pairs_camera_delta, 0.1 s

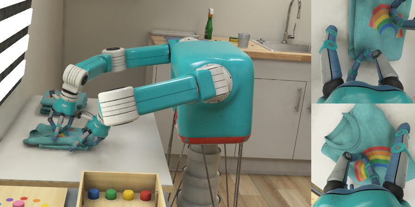R -352 98 1612, -35 90 25, 93 32 16, 0, tips 0 -6 121, 88 0 115, 0 3 121, -88 0 115. L -242 138 1565, -55 67 50, -65 -72 24, 0, tips 0 5 123, 75 0 122, 0 -1 122, -75 0 122. Base. Camera 1343, 8 -96 -28

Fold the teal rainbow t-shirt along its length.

R: position x=-1 y=+13 z=+3 rotation rx=+0.1 ry=+0.2 rz=-0.4 thumb thumb_x=+0 thumb_y=+15 thumb_z=-10 index index_x=-3 index_y=+0 index_z=+2 middle middle_x=+0 middle_y=-21 middle_z=-18 ring ring_x=+3 ring_y=+0 ring_z=+2 | L: position x=+0 y=+1 z=+0 thumb thumb_x=+0 thumb_y=-27 thumb_z=-24 index index_x=+0 index_y=+0 index_z=+0 middle middle_x=+0 middle_y=+36 middle_z=-37 ring ring_x=+0 ring_y=+0 ring_z=+0
